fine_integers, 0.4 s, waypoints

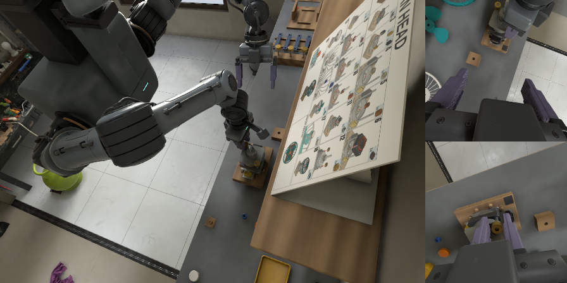R 410 33 106, 0 0 -100, 13 99 0, 25. L 414 191 218, 9 -50 -86, -98 -17 0, 94. Base. Camera 631 -364 907, -34 40 -85, 91 36 -20
40961,3291,10575,2009,31337,6,2488,41419,19093,21837,21035,-17674,5695,9400,0,0,0

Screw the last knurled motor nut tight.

40989,2775,10538,-7339,30542,-15,2488,41399,19095,21814,21034,-17674,5692,9400,3,-2,-1
